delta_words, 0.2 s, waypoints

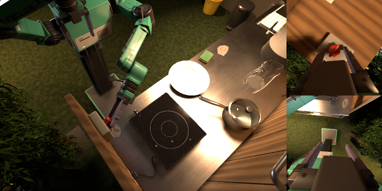R -236 473 491, 0 100 0, -78 0 -62, 80. L -122 627 200, -47 33 -82, 43 -72 -54, 63. Camera 1282, 1 89 45, 100 -1 0

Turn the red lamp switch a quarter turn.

R right 0 tipaway 0 L left 2 tipnear 8 tipright 6
